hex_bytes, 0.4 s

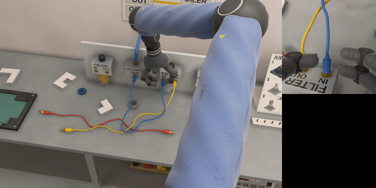R 122 837 815, 25 97 -5, -95 25 16, 31, tips 0 -28 159, 15 26 160, -15 26 160. Base. Camera 1883, 3 75 66, 100 -3 0

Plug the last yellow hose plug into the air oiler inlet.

9FFAA56E47A274051CCBA800800800800800800800800800800800800
